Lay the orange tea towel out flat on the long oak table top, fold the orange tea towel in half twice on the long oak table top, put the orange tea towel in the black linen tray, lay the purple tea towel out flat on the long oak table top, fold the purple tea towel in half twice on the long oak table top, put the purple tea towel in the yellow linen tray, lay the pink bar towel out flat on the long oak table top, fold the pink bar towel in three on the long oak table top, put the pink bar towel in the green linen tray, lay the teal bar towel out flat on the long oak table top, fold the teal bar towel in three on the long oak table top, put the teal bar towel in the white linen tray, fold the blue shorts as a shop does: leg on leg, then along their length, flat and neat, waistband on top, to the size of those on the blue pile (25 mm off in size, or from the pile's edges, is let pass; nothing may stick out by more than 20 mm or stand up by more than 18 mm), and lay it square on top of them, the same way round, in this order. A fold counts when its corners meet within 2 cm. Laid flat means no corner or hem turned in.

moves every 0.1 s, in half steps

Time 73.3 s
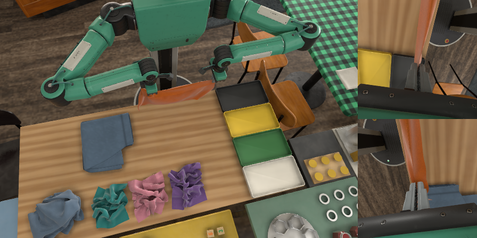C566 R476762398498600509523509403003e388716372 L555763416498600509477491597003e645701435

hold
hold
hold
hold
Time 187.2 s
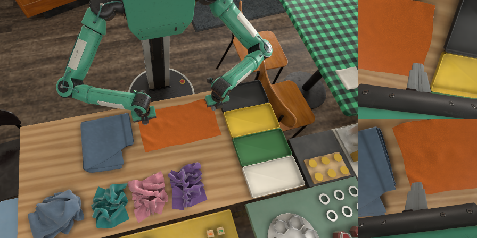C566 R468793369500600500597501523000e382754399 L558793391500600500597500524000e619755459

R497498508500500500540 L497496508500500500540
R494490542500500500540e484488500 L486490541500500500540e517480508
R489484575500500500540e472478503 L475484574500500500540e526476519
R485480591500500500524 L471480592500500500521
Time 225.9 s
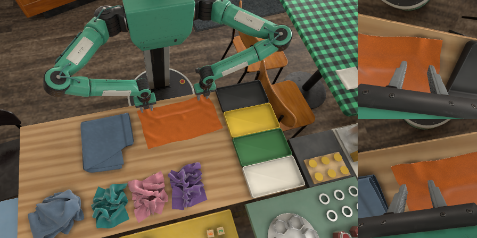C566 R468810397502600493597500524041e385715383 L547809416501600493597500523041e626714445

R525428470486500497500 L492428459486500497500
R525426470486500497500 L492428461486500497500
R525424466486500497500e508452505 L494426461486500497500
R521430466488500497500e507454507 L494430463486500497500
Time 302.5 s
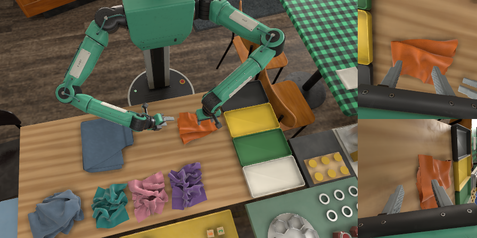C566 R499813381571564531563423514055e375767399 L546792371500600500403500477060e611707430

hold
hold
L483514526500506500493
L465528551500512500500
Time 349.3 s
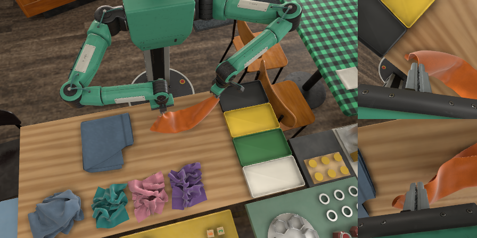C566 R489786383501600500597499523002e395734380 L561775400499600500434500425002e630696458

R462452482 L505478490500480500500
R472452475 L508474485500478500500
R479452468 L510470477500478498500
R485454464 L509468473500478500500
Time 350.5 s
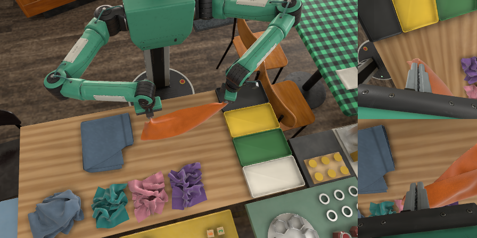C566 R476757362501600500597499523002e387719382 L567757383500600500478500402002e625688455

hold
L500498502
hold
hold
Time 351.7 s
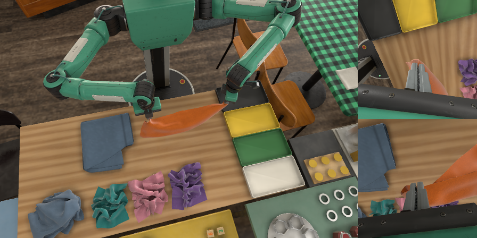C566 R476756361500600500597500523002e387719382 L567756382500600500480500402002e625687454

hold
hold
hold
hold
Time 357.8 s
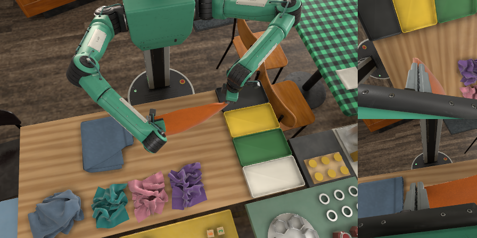C566 R476754361482565574597500523002e419691380 L567755382500600500480500402002e625687454

hold
hold
hold
hold
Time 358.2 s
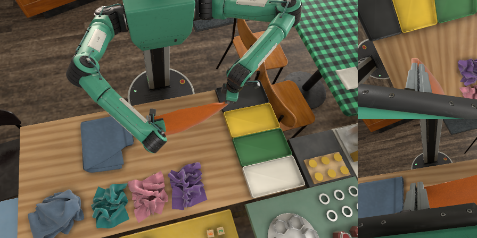C566 R476754361482565574597500523002e419691380 L567755382500600500480500402002e625687454

hold
hold
hold
hold
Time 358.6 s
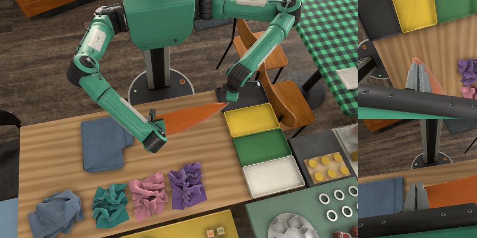C566 R476754361482565574597500523002e419691380 L568755382500600500480500402002e625687454

R503528494488500497500 L499524494
R507556487475500493500 L500550484
R510568485469500493500 L500562478
R510566483469502493500e482520494 L500560476e491522471
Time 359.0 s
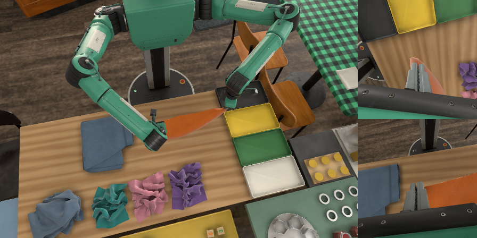C566 R478766358485577562597500523002e417693380 L568766378500600501480501402002e624691451

R508564481469502491500e482524494 L500560478e489522471
R506562482469500491500e480528494 L500558482
R502558496473500493500e472530495 L498554498
R499556512475500493500 L493550513
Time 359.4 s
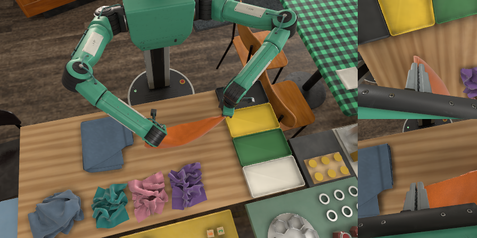C566 R479780355490589545597500523002e412698379 L568778375500600500480500402002e622696446

R496554522477500494500 L492548521
R496550524477500494500 L492550523
R496550522477500494500 L492550523
R494554520477500494500 L492552523
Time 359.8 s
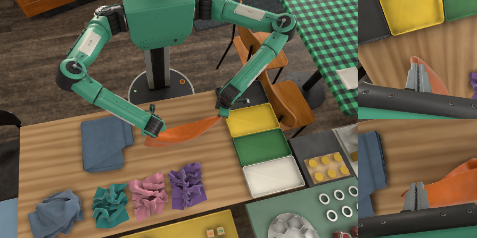C566 R478791360493596528597500523002e406698380 L566789380500600500480500402002e623701445

R494554522478502494500 L494550522
R493550525478502494500e478524498 L494548523
R493552531480500496500e480528498 L493544529
R492554537482500496500e480536498 L490540535
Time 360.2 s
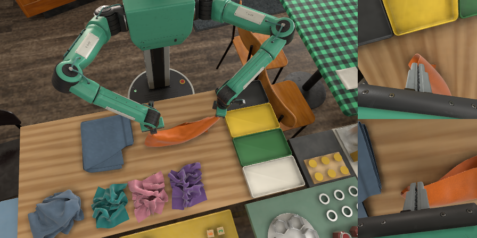C566 R477803365497599513597500523002e401702380 L565800385500600500480500402002e624705445

R492554539484500496500e480542496 L490536539e504514500
R490552537484500496500e484538496 L488536541e502512498
R490554537484500496500e484546496 L488538539e502516498
R490554539486500497500e484548498 L490538541
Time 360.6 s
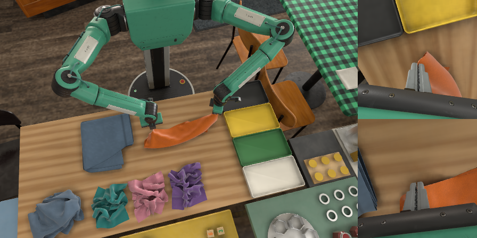C566 R475815373499600502597500523002e397710380 L563808393500600500480500402002e625708445

R487544547492500497500 L489534549e517538514
R487532553 L491530555e518542518
R492514535 L494516536
L497506514
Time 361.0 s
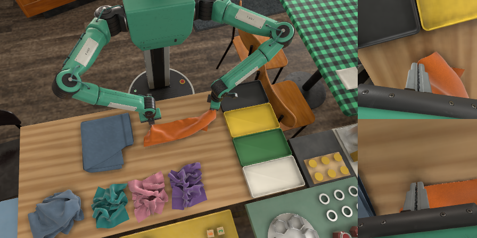C566 R473821381500600500597500523002e395715380 L561814402500600500480500402002e628714448

R498498502 L498498502
hold
hold
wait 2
R500506502
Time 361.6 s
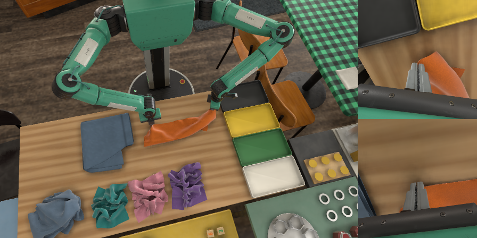C566 R473821381500600500597500523002e395715380 L561814402500600500480500402002e628714448

R498514504
R497518506e500520498
R499516506e500526498
R500508504498500500500e498518500 Le500504500
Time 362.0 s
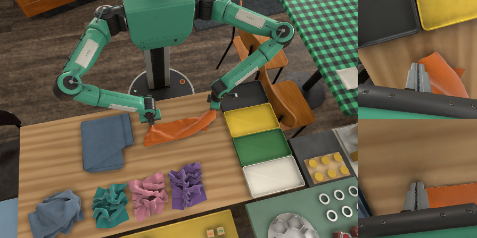C566 R473824382500600500597500523002e395719379 L561814402500600500480500402002e628714448

hold
R498502504
hold
hold
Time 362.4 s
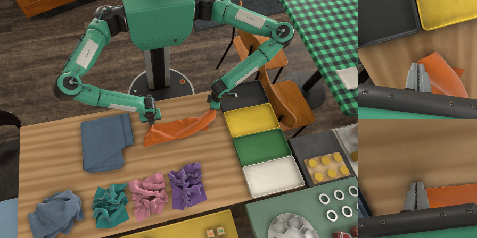C566 R473824382500600499597500523002e395719379 L561814402500600500480500402002e628715448

R490502501500500500540
R482502498
R478502498
R482500498
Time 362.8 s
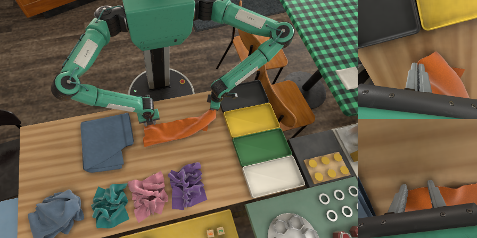C566 R471825382500600499597500523042e392719380 L561814402500600500480500402002e628715448

R488500499
hold
hold
hold
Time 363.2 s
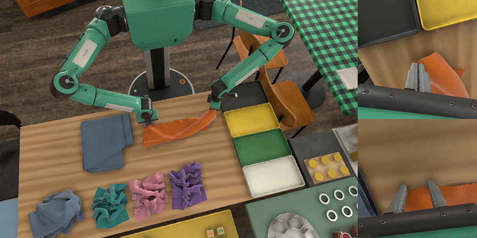C566 R469824381500600499597500523042e391719381 L561814402500600500480500402002e628715448

R495502514 L495498512
R492502523 L492498523
R491502529 L493498529
R493500529e488516503 L493498529
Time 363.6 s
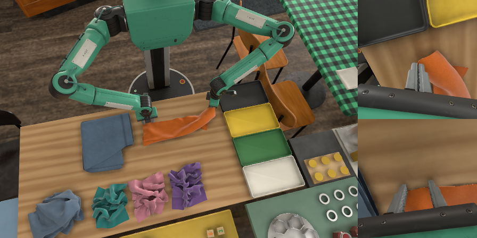C566 R468824385500600499597500523042e390719381 L560814406500600500480500402002e629715450

R493500529e485524505 L493500527
R493502527e486524503 L493500525
R493500527 L493498527
R493500527 L493496525e509512511
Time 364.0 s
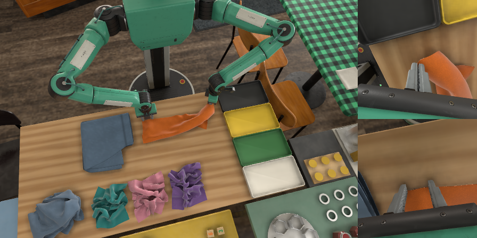C566 R467825391500600499597500523042e387723382 L558814412500600500480500402002e630715451

L496498518
R497500508
hold
hold
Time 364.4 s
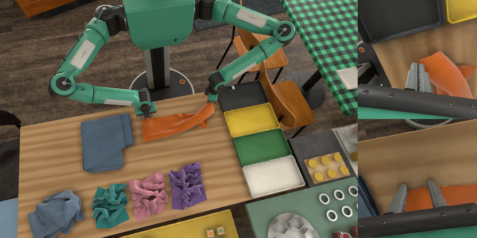C566 R467825392500600499597500523042e387723382 L558813413500600500480500402002e631716452

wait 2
R500500502500500500497
hold
R500500502500500500497
hold
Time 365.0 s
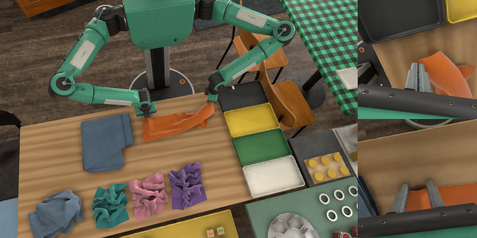C566 R467825392500600499597500523036e387723382 L558813413500600500480500402002e631716452

R498500502502500500497
hold
R500500502500500500497
hold
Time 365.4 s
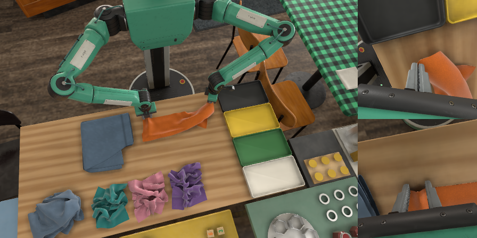C566 R467824392500600500597500523030e387723382 L558813413500600500480500402002e631716452

R500500502500500500497
hold
R498500502500500500497
hold
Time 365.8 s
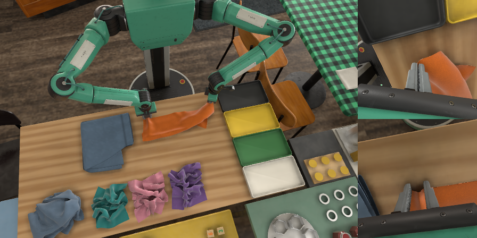C566 R467824392500600499597500523024e387723382 L558813413500600500480500402002e631716452

R498500502500500500497
hold
R500500502500500500497
hold
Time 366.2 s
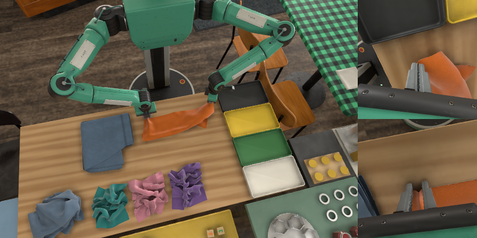C566 R467824392500600499597500523019e387723382 L558813413500600500480500402002e631716452

R500500502500500500497
hold
R500500502500500500497
hold
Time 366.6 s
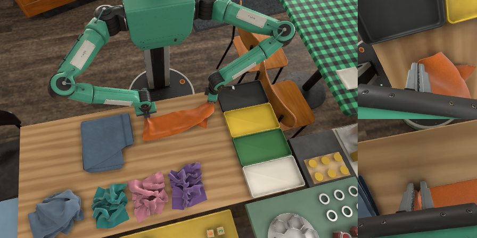C566 R467824392500600500597500523013e387723382 L558813413500600500480500402002e631716452

R498500502500500500497
hold
R500500502500500500497
hold
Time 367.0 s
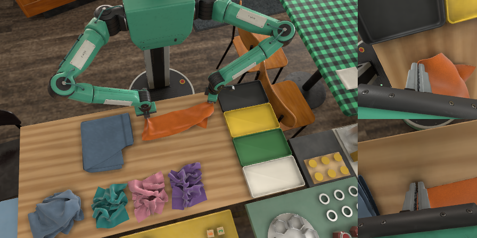C566 R467824392500600500597500523004e387723382 L558813413500600500480500402002e631716452

R500500500500500500497
hold
R498500502
hold
hold
